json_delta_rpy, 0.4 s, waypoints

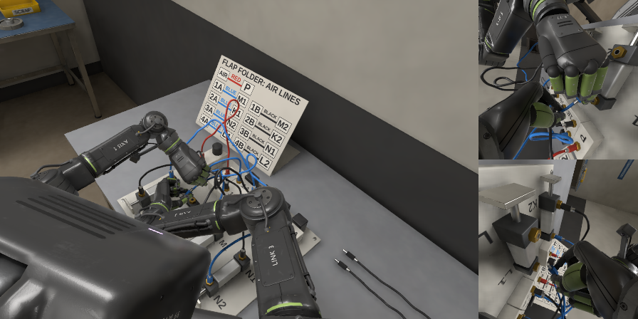R 525 82 97, 69 -60 -42, 66 76 0, 1, tips 15 35 124, 17 57 126, 6 45 62, -10 44 56, -22 42 51. L 558 37 124, 34 -46 -82, 81 59 0, 0, tips 15 -40 125, 17 -52 126, 6 -45 63, -10 -43 55, -22 -42 51. Base. Camera -16 -129 826, 70 8 -71, 17 -98 6

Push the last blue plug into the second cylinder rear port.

{"right": {"position": {"x": 1.6, "y": -1.0, "z": 1.6}, "rotation": {"roll": 0.5, "pitch": 0.4, "yaw": 0.0}, "grip": 0.00, "thumb": {"thumb_x": 1.1, "thumb_y": 15.4, "thumb_z": -5.1}, "index": {"index_x": 1.8, "index_y": -16.2, "index_z": -6.2}, "middle": {"middle_x": -0.1, "middle_y": 0.1, "middle_z": 0.0}, "ring": {"ring_x": -0.1, "ring_y": 0.2, "ring_z": -0.2}, "little": {"little_x": -0.3, "little_y": 0.0, "little_z": 0.3}}, "left": {"position": {"x": -1.3, "y": 2.7, "z": 8.5}, "rotation": {"roll": -0.7, "pitch": -0.3, "yaw": 0.0}, "thumb": {"thumb_x": 4.0, "thumb_y": -35.0, "thumb_z": -18.0}, "index": {"index_x": 6.6, "index_y": 32.7, "index_z": -17.9}, "middle": {"middle_x": 0.0, "middle_y": 0.2, "middle_z": 0.1}, "ring": {"ring_x": -0.1, "ring_y": -0.3, "ring_z": -0.2}, "little": {"little_x": 0.4, "little_y": 0.2, "little_z": 0.5}}, "base": {"forward": -0.1, "left": 0.0, "turn_left": 0.0}}
